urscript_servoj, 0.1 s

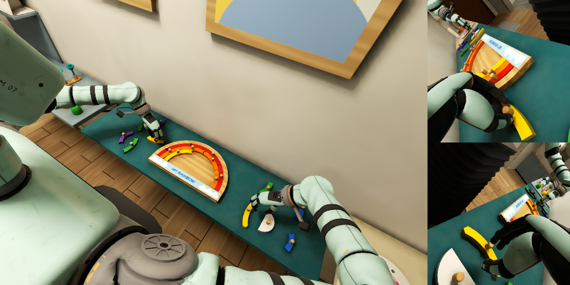R joints 53 84 -67 97 148 -72 -73, 407 -336 66, 0 0 -100, -17 98 0, 26, tips 13 20 104, 20 58 106, 5 59 105. L joints 46 55 -47 94 118 -75 -39, 462 186 33, 0 0 -100, 3 100 0, 15, tips 13 -25 104, 20 -53 105, 5 -53 105. Torso joints 236. Base. Camera 70 -300 707, 58 29 -76, 53 -85 8
servoj([0.9189, 1.4669, -1.1639, 1.6905, 2.5838, -1.2549, -1.2797]) # right
rq_move(173) # right
set_thumb([0.013, 0.020, 0.104]) # right
set_index([0.020, 0.058, 0.106]) # right
set_middle([0.005, 0.059, 0.105]) # right
servoj([0.8000, 0.9658, -0.8193, 1.6356, 2.0576, -1.3120, -0.6841]) # left
rq_move(208) # left
set_thumb([0.013, -0.025, 0.104]) # left
set_index([0.020, -0.053, 0.105]) # left
set_middle([0.005, -0.053, 0.105]) # left
set_torso([0.236])
set_base([0.000, 0.000, 0.0000])

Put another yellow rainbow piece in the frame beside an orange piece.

rq_move(174) # right
servoj([0.7930, 0.9577, -0.8216, 1.6279, 2.0469, -1.3055, -0.6937]) # left
rq_move(234) # left
set_thumb([0.013, -0.029, 0.104]) # left
set_index([0.020, -0.048, 0.105]) # left
set_middle([0.005, -0.048, 0.105]) # left
set_base([0.000, 0.000, 0.0002])
